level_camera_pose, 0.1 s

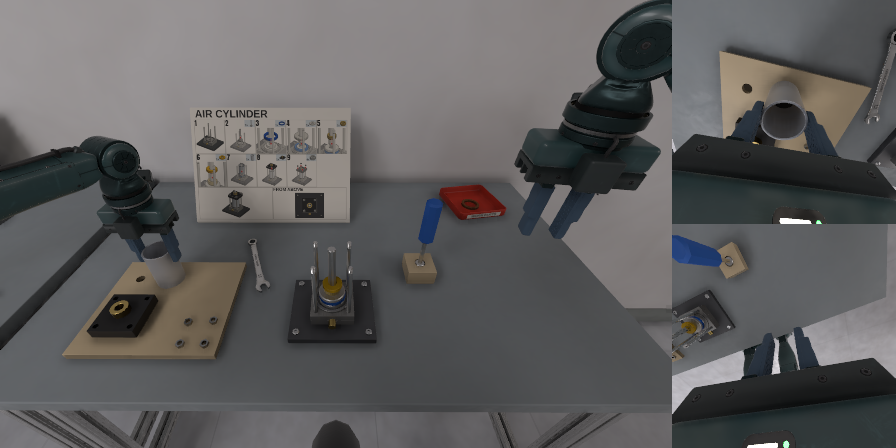R 273 240 304, 0 100 0, 99 0 -17, 28. L -355 411 427, 0 100 0, 100 0 -1, 55. Base. Head 0 38. Camera 497, 0 62 79, 100 0 0
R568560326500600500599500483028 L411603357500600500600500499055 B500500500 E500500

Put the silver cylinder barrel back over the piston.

L411598356500600500600500499045 E501499
